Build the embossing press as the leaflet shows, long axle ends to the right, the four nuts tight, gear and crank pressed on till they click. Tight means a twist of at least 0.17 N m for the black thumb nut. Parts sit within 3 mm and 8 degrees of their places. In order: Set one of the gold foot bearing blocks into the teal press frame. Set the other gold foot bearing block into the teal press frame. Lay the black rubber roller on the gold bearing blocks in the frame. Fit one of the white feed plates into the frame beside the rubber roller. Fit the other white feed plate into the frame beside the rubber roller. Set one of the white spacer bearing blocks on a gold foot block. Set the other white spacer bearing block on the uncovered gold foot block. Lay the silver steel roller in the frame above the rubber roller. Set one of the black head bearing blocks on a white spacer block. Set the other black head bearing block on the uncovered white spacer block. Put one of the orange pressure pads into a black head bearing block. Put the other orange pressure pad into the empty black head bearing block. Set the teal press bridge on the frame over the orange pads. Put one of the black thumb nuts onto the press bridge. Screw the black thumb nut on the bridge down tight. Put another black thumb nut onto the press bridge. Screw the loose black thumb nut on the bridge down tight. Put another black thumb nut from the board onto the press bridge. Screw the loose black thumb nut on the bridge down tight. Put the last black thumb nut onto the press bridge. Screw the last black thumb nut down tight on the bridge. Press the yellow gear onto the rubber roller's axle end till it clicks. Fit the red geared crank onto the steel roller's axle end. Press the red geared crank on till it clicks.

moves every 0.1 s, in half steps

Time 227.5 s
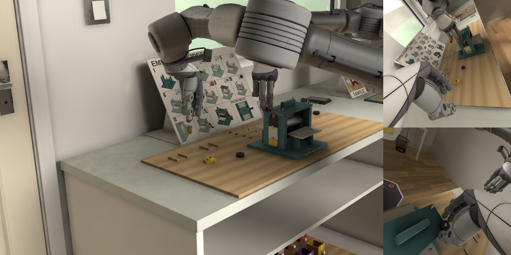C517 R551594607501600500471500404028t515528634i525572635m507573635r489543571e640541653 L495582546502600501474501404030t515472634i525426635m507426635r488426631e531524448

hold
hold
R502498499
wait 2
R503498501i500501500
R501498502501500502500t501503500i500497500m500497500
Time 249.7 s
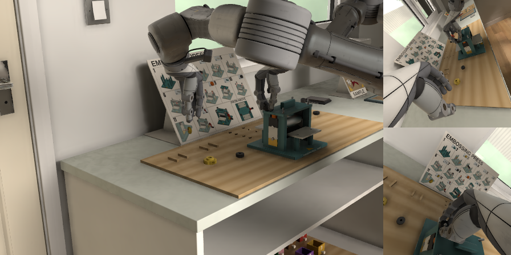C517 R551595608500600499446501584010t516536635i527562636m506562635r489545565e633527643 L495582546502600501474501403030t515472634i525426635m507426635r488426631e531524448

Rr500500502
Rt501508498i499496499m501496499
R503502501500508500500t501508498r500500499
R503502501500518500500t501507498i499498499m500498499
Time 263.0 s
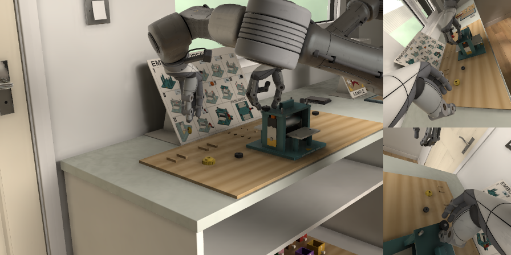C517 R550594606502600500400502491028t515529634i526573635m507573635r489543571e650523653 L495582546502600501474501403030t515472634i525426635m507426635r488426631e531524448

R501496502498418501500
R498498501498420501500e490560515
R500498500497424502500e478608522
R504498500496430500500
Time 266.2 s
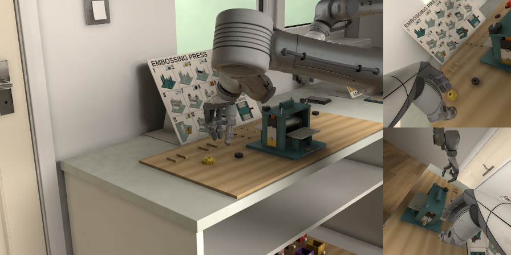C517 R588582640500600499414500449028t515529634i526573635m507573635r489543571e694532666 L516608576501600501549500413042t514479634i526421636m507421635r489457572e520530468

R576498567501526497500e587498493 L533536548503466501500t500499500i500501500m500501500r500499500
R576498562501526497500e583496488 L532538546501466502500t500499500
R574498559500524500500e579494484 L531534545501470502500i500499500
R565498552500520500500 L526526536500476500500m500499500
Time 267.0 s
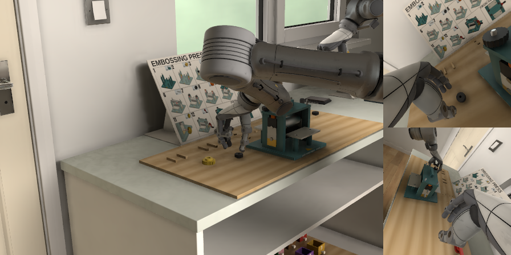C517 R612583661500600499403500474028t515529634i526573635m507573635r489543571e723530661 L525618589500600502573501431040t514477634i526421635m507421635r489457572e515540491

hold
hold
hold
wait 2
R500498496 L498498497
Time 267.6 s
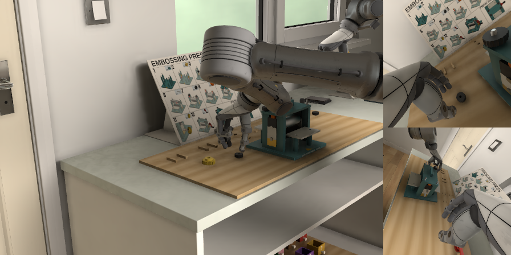C517 R612583661500600499403500475028t515529634i526573635m507573635r489543571e724531661 L525618589500600502572501431040t514477634i526421635m507421635r489457572e515540491

hold
hold
hold
L511508507
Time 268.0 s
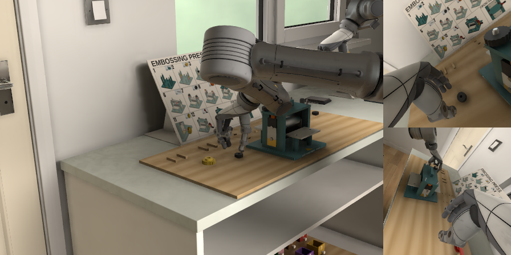C517 R612583661501600499403500475028t515529634i526573635m507573635r489543571e723530661 L525618589500600502572501431040t514477634i526421635m507421635r489457571e515540491

L520518514
L519522512500498500500
L514522508
L508522502501500502500
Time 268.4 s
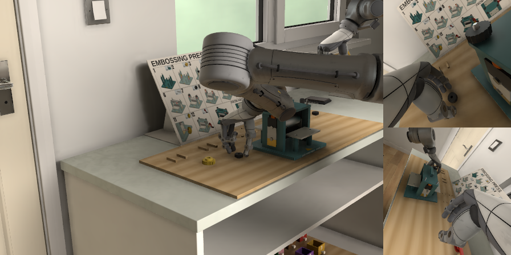C517 R612583661501600499403500475028t515529634i526573635m507573635r489543571e723530661 L528623591500600502573501432040t514477634i526421635m507421635r489457571e515543496

L504520500
L502510499
hold
hold
Lt500497500i500503500m500503500
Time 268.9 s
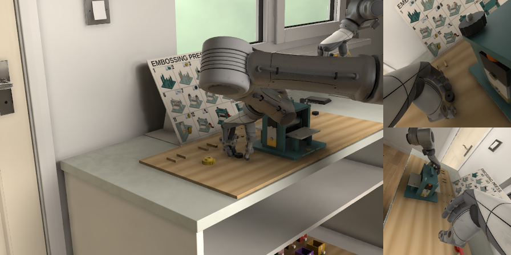C517 R612583661500600499403500475028t515529634i526573635m507573635r489543571e723530661 L529625592500600502573501431040t514477634i526421635m507421635r489457572e515546497

Lt501494500i500507500m500507500
Lt502490500i500510500m500510500
Lt502489500i500510500m500510500
Lt501489498i499505499m500505499r500500499
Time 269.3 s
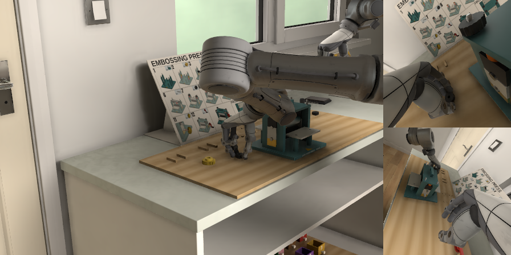C517 R612583661500600499403500475028t515529634i526573635m507573635r489543571e723531661 L529625592500600502573501431020t515468634i526432636m507432635r489457571e515546497

Lt502477493i498511497m499510496r500500497
Lt503470488i498515494m499514493
Lt502474490i498515495m499513494r500500497
Lt502476491i498515495m500513495r500500497
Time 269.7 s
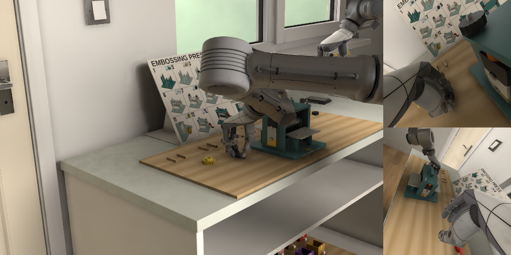C517 R612583661501600499403500475028t515529634i526573635m507573635r489543571e723531661 L529625592500600502573502431014t516464633i526433635m506434634r489457568e515546496

Lt501477491m500512495r500500497
Lt501479492i498513496m500511496r500500497
Lt500486495i498509497m500507497r500499497
Lt500487496r500499497
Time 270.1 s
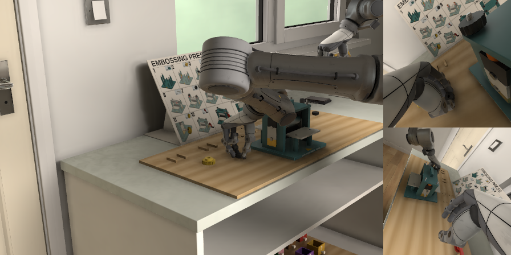C517 R612583661500600499403500475028t515529634i526573635m507573635r489543571e723530661 L529625592500600502573502431015t516465633i526433635m507434635r489457565e514546496

L502488499t500487496i498508497m499506497r500499497
L504468502500498500500t500486496e504476507
L510444508500496500500t500485496i499508498r500499498e507458512
L517418513500494500500t500483495m500506498
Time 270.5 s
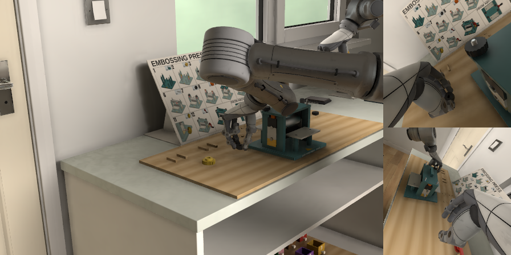C517 R612583661501600499403500475028t515529634i526573635m507573635r489543571e723531661 L530617593500600502574502433015t516465634i526433635m506434634r489455561e515541497

L524402518500492500500t500482494i499509497r500498499
L530394520498492501500t500482494i498511496m500508497
L536396525498490501500t500484495i498510497m500508497e522432538
L544404532500488500500t500485495e528434551
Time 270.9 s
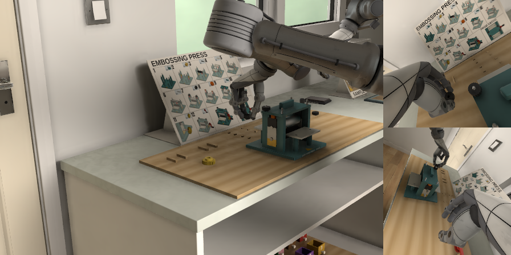C517 R612583661501600499403500475028t515529634i526573635m507573635r489543571e723530661 L537595598499600502579502439015t516465634i526434635m506434635r489454561e519527502

L556418541500488500500t500485496m500507498e532442567
L567432551498486501500t499486496i498509498
L575448558498486501500t499487496m500506498
L582464561500486500500t499487496i499507498
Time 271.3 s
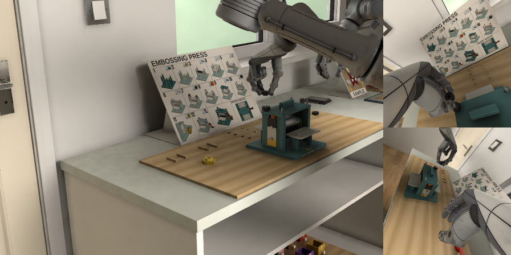C517 R612583661501600499403500475028t515529634i526573635m507573635r489543571e723530661 L552582610499600502585502447015t516466634i526434636m506435635r489454561e527516518

L585478562500486500500t499489497i499506498m500504498e554478605
L587490565500486500500t498491497i499505498e563484607
L579504560500488500500t498492498m500503499e559496597
L559522549500490500500t498493498
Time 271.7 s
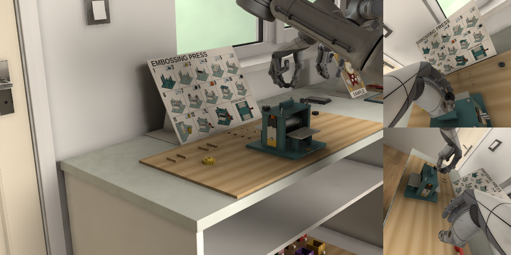C517 R612583661500600499403500475028t515529634i526573635m507573635r489543571e723531661 L570581624499600501590501456016t516466634i526434635m506434635r489454561e539513540

L537532532501494502500t498491497
L517534513t498490497
L505526501t498490497
L502512496502500499500t498489497i499507498m500505498
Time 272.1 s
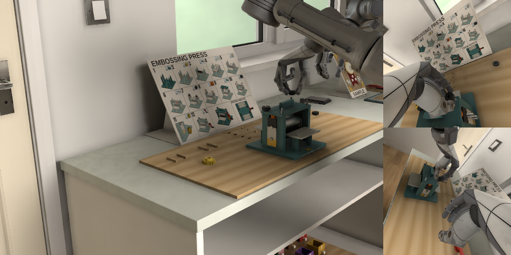C517 R612583661501600499403500475028t515529634i526573635m507573635r489543571e723530661 L573588627499600501591502458016t516466634i526434635m506434635r489454561e543516549

Lt498488497
Lt498488497
Lt498488497
L497500499499500498500t498489497
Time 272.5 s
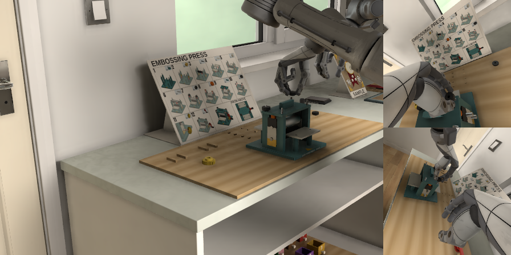C517 R612583661500600499403500475028t515529634i526573635m507573635r489543571e723530661 L574588627499600501591502458016t516466634i526434635m506434635r489454561e543517549

L495504503498500497500t498490497i499506498m500504498
L495508503t498491497
L498508501t497491497
L499508498t497491497i498505498m501503499
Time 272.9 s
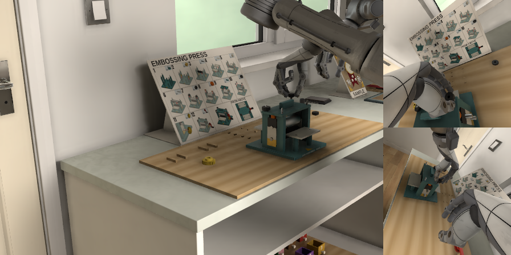C517 R612583661500600499403500475028t515529634i526573635m507573635r489543571e723530661 L573590628500600500591500458016t516466634i526434635m506435635r489454561e543518549

L500508496t498489497i498506498
L500508496t498487496m500504499
Lt498485496i499507498m500505498
Lt498485496
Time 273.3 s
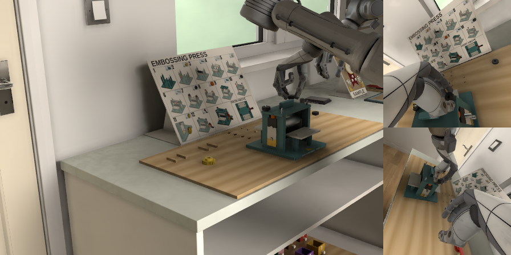C517 R612583661500600499403500475028t515529634i526573635m507573635r489543571e723530661 L573591628500600500591500458016t516466634i526434635m507434635r489454561e542519549

Lt498486496
Lt498486496
L499500498t498488496
L502504499502500499500t497489496
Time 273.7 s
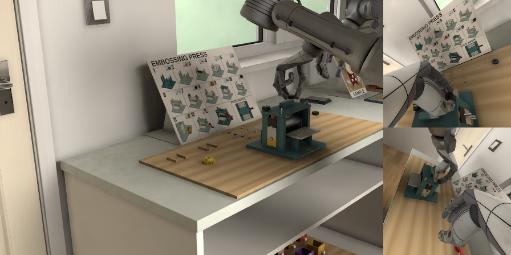C517 R612583661500600499403500475028t515529634i526573635m507573635r489543571e723530661 L573591628500600500591500458016t516466634i526434635m507434635r489454561e542519549

L502508499503500501500t497489496i498506498m500504498
L501510497t497488496
L502508496501514502500t498486496i499506498m500505498
L502502496502540499500t498483495i499507498
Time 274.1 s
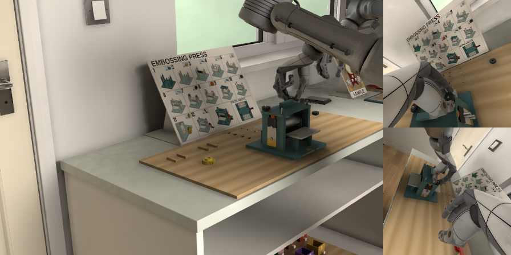C517 R612583661500600499403500475028t515529634i526573635m507573635r489543571e723530661 L573593628499600501587501450016t516466634i526434635m507434635r489454561e541520549

L501502497502566499500t498482495i499509498m500507498e458512453
L501502497500590500500t498482494i498509497
L501502497499602498500t498482494i498508497
L501504497501606497500t498484495m499506497e452526431
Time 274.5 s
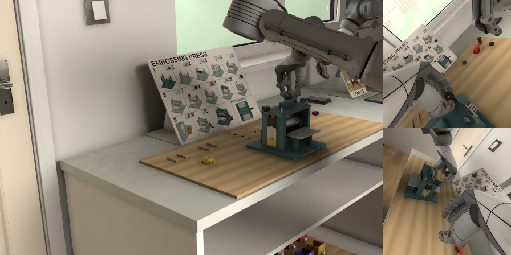C517 R612583661500600499403500475028t515529634i526573635m507573635r489543571e723530661 L572593628500600501546500411015t516466634i526435635m507435635r489454561e531524536

L501504497501602497500t498485496i499507498m499506498
L499502498501594497500t497485496m500505498
L499502498501588497500t498485495m500506498
L499504498502582499500t497485495m500505498
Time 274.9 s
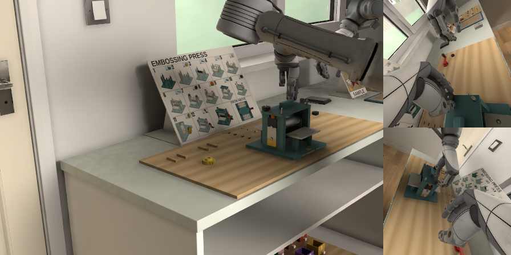C517 R612583661500600499403500475028t515529634i526573635m507573635r489543571e724531661 L572593629501600500469500405015t516466634i526435635m507435634r489454561e527524528

L497504499502578499500t497486496e488548512
L497502499499582498500t497486496i498506498m500504499e482600529
L499502498499594498500t497486496
L499502498499602498500t497486496
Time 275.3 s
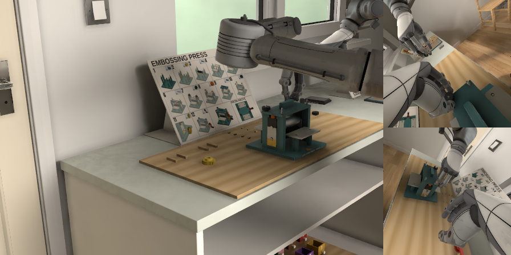C517 R612583661500600499403500475028t515529634i526573635m507573635r489543571e723530661 L572593629501600499423500436015t516466634i526434635m506435635r489454561e525539533

L500502500499606498500t497487496
L500502500499600498500t497487496
L500502500499584498500t497488496
L499502498498562501500t498493498i499505499m500503499e544508560
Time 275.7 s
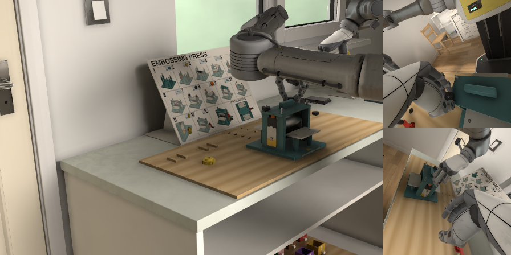C517 R612583661500600499403500475028t515529634i526573635m507573635r489543571e723530661 L572593630501600499400501508015t516465634i526434635m506434635r489454561e533549548

L501500497498538501500t500499500i500501500m500501500
L501498497498510501500t500501500i500499500m500499500
L501498497498474501500
L498498497500440500500t500501500i500499500m500499500
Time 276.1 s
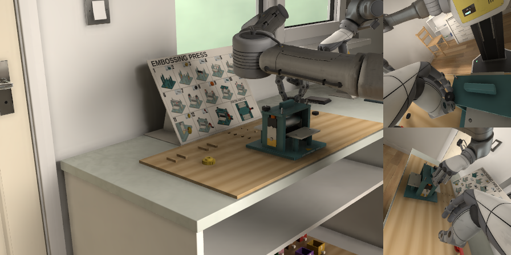C517 R612583661500600499403500475028t515529634i526573635m507573635r489543571e723530661 L572593630501600498401501510019t516467634i526432636m506433635r489454561e535548551

L500496496501412502500i500499500m500499500e451480424
L500494496503398501500t499504500i500496500m500496500
L500494496502396499500e465450423
L501496497502400499500e483424436
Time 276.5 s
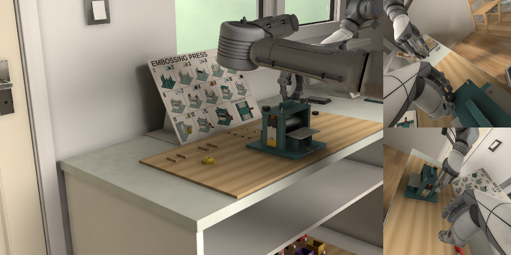C517 R612583661500600499403500475028t515529634i526573635m507573635r489543571e724530661 L571593630501600497424499435026t515471634i526428636m506430635r489454561e525540535

L501496497504408500500m500497500r500502505
L501496495504416500500r500503507
L503498494503416498500r500503507e498484485
L502500496503412501500r500501506e492526502
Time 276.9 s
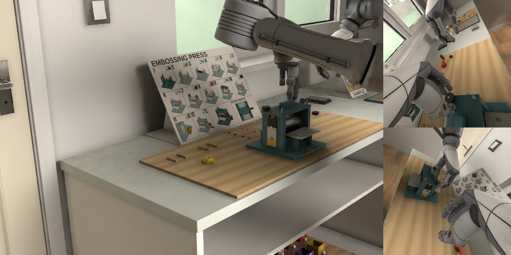C517 R612583661500600499403500475028t515529634i526573635m507573635r489543571e724530661 L572593629502600499480499402028t515472634i526428636m506427635r489457568e525528527

L499500498503404501500
L499498498503398501500
L502498499501394502500r500500501
L503498498501392502500e550482577
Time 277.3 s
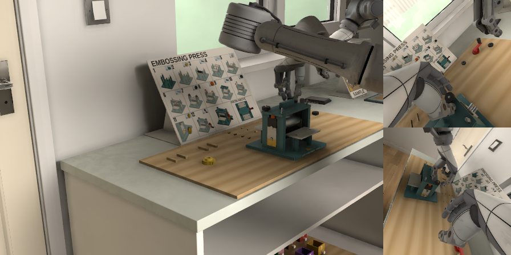C517 R612583661501600499403500475028t515529634i526573635m507573635r489543571e723530661 L572593628502600501545500411028t515472634i526428636m506427635r489457571e528531535

L502498499500398504500t500498500i500504500m500502500
L499496498500416504500t501496500i500506500m500505500
L501496497499440503500i500506500
L500498496499470503500t501496500i500504500m500505500
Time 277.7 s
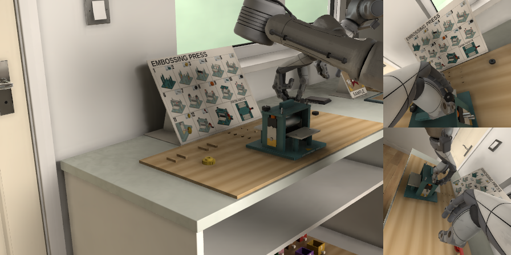C517 R612583661500600499403500475028t515529634i526573635m507573635r489543571e723531661 L573593628501600502589500454021t515469634i526433636m506431635r489457571e538528548

Lt500498500m500500499
L499498498498498501500t501489497i499505498m500504498r500500498
L499500498498510501500t502479493i498510496m500508496r500500497
L501500497498534501500t502477492i498510496m500509496r500500497e483500480
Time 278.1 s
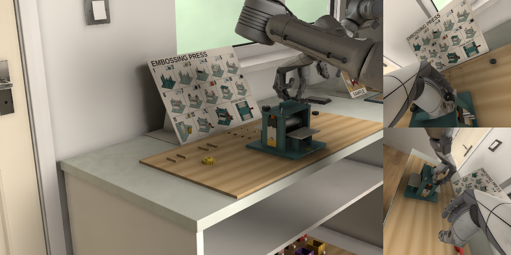C517 R612583661500600499403500475028t515529634i526573635m507573635r489543571e723531661 L573593628500600501588501452016t516466634i526435635m507434634r489457569e539528549

L501498497500560500500t502477492i498511496m500509496r500500497
L500498496502586499500t502478493r500500497
L498498497502600499500t502479493r500500497e448520426
L498498497502606499500t501480493i498510497m499509497r500499497
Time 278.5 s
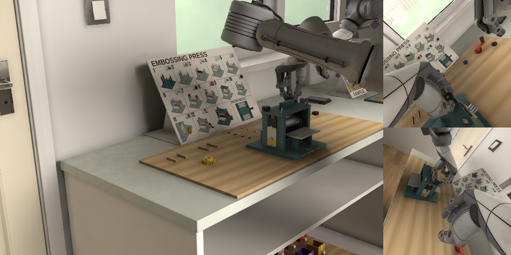C517 R612583661500600499403500475028t515529634i526573635m507573635r489543571e723530661 L572593628500600500541500409015t516466634i526436635m507434634r489457565e530530537

L498498497502606499500t501480493i498509497r500499497
L498498497501602497500t501481494m500508497r500499497
L498498497501596497500t501482494i499509497
L497498499502592499500t501483494i499508497r500499498
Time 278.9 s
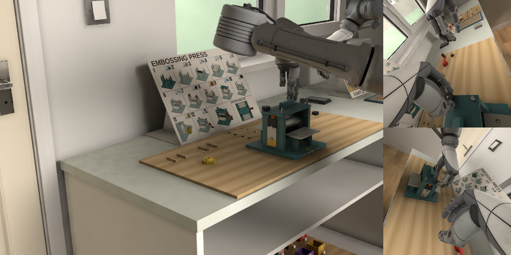C517 R612583661500600499403500475028t515529634i526573635m507573635r489543571e724530661 L572593629501600499467499405016t516466634i526435635m507434634r489455562e524531528

L498498501502590499500t501484495m500507497e496538514
L498496501501592497500t501484495i498507498r500498499e499574538
L497496499501598497500t501483495
L498496501499602498500t501483495
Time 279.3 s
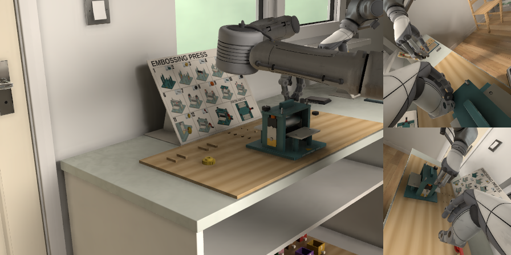C517 R612583661500600499403500475028t515529634i526573635m507573635r489543571e723530661 L572593629501600499419500441016t516466634i526435635m507433634r489454561e525542534

R501498497 L501498502499604498500t501483495i499508497
L501498502499594498500t500484495m499508497e552528585
L503498501500578500500t500484495
L503498501500552500500t500485495
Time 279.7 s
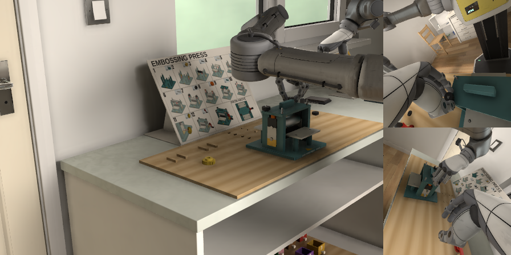C517 R612583661501600499403500475028t515529634i526573635m507573635r489543571e723530661 L572593630501600499401501511016t516466634i526435635m507434634r489453561e533549549

Lt500484495
L503498501498506501500t500484495
Lt501483495
Lt500484495i498507498
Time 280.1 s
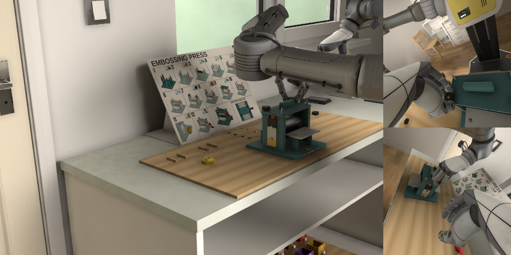C517 R612583661501600499403500475028t515529634i526573635m507573635r489543571e723530661 L572593630501600498401501516016t516466634i526435635m507434634r489453561e536549552

L503496501502504499500t500492498i499503499m500504499
L503496501502510499500t500500499i501500500m500499500
L503496501500492500500t500501500i500499500
L503494501501462502500e478492471
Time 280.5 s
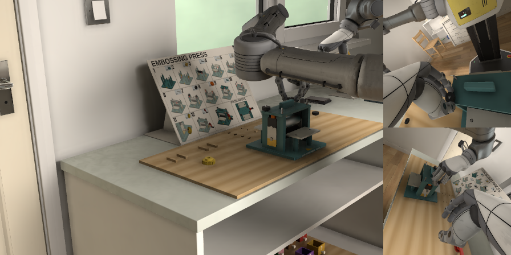C517 R612583661500600499403500475028t515529634i526573635m507573635r489543571e724530661 L573593631501600498401501512020t515469634i527434635m507433634r489453561e536550553

L501494497503432501500t500499500i499499500m500499500
L499494494503408501500t500500499i500499500m500498500e448480419
L497496495502396499500t500502499i500497499m500497500
L500496496502392499500m500497500e466448422
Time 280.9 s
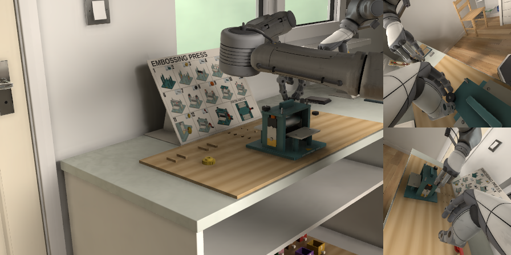C517 R612583661500600499403500475028t515529634i526573635m507573635r489543571e724530661 L572592630500600498416499445023t515470633i526431635m507430634r489453561e526544538

L500498496503398498500t500502500i500498500e484422437
L500496496504408500500t500500501i500497501m500498501r500502504
L501496495504412500500t500500501r500503507e502456476
L504500495502412499500r500503507e494514494
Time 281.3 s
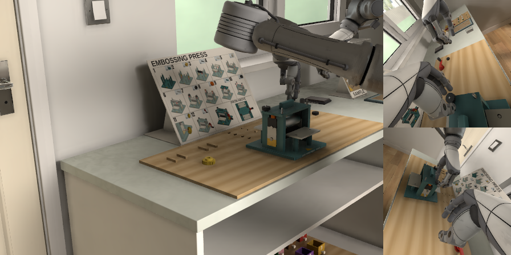C517 R612583661500600499403500475028t515529634i526573635m507573635r489543571e724530661 L572592629501600499472499404027t515471634i526428635m507428635r489456566e525529528

L502500496502408499500i499499500m500499500r500501506e495540515
L499502498503402501500r500500504
L500502500502396503500r500500503
L500500500502392503500e542486573
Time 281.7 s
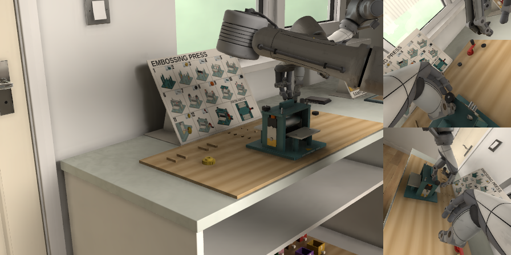C517 R612583661501600499403500475028t515529634i526573635m507573635r489543571e723530661 L572593628502600500535500407028t515471634i525428635m507427635r489456571e527534534

L502498499502392503500t500499500i500501500m500501500
L501498497499408503500t501496500i500505500m500504500
L499496498499426503500t501495500e547488561
L499496498498454504500i500505500m500505500
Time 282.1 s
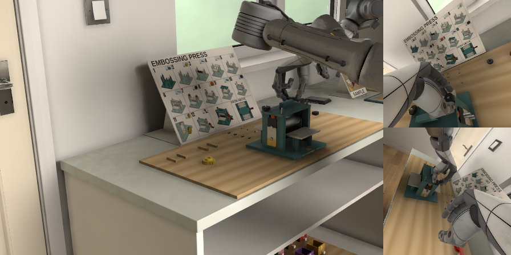C517 R612583661500600499403500475028t515529634i526573635m507573635r489543571e723530661 L573593628501600502587500451022t515469634i525431635m507430635r489457571e536531548

Lt500499500i500501500m500501500
Lt501490497i500504498m500503498r500500499
L500498496t501483495i499507497m500506497r500500497
L501498497500522500500t501487496i499505498m500504498
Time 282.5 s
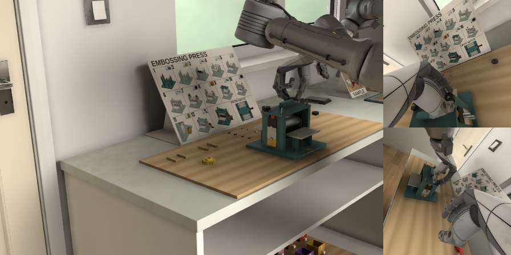C517 R612583661500600499403500475028t515529634i526573635m507573635r489543571e723530661 L573593628500600501589501455017t516467634i525434635m507433634r489457569e538530550

L499498498500548500500t501485495i499506498m500505498r500500497
L499496498502574499500t501482494i499508498m499506498r500500497e460510447
L499496498502594499500t502478492i499510497m499507497r500500497
L499496498502604499500t502476491i498511496m500509496r500500497
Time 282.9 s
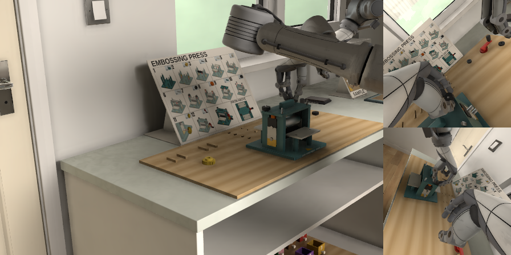C517 R612583661500600499403500475028t515529634i526573635m507573635r489543571e723530661 L573593628500600500549500413015t516466633i526435634m506434634r489457566e530532540

L499496498502606499500t502475491r500499497e461516433
L499496498502604499500t502476492i498509497r500499497
L497496499501602497500t502477492m500507497r500499497
L497496499501598497500t501479492i498508497r500499498
